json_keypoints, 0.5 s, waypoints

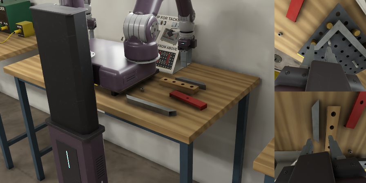R 463 -122 980, -2 -1 -100, -98 -19 3, 46. L 340 418 1030, 0 0 -100, 50 -87 0, 33. Base. Camera -872 -970 1603, 68 59 -44, 64 -77 -5
{"right": {"points": [465.6, -120.8, 1100.0, 494.9, -116.0, 979.2, 430.5, -128.7, 980.9]}, "left": {"points": [340.1, 418.1, 1149.5, 353.1, 395.6, 1029.4, 326.9, 441.4, 1029.6]}, "base": [0.0, 0.0, 0.000]}

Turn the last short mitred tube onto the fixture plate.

{"right": {"points": [470.6, -113.6, 1042.0, 502.0, -114.4, 921.6, 436.3, -114.6, 922.4]}, "left": {"points": [340.7, 417.6, 1149.8, 353.7, 395.3, 1029.7, 327.5, 441.1, 1030.0]}, "base": [0.7, -0.7, 0.000]}
